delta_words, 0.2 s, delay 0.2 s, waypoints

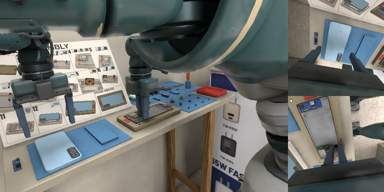R -17 240 545, 0 100 0, 61 0 -79, 14. L -244 197 414, 0 100 0, 80 0 61, 92. Base. Camera 271, -2 31 95, 100 6 0

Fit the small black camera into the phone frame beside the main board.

R right 2 up 2 away 2 cw 1 B499500500
